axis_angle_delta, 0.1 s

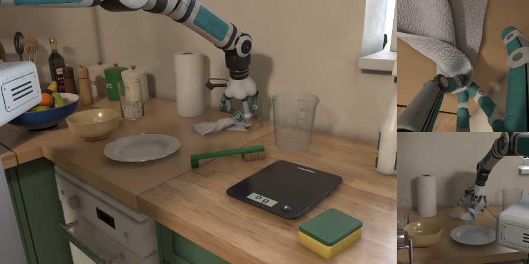R 645 -542 42, 28 -9 -96, 37 -91 19, 4, tips 0 -10 148, 89 -29 145, 8 7 147, -5 8 146, -52 -17 146. Camera -507 -408 390, 95 1 -32, -1 -100 -5

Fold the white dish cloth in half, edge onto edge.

position: 0.1 -0.2 -0.1; rotation: -0.79 0.28 0.55 0.9; gripper: 0.0; thumb: 0.0 0.4 -0.2; index: 0.0 0.0 0.0; middle: -0.6 -0.4 -0.3; ring: 0.3 -0.4 -0.3; little: 0.0 0.0 0.0
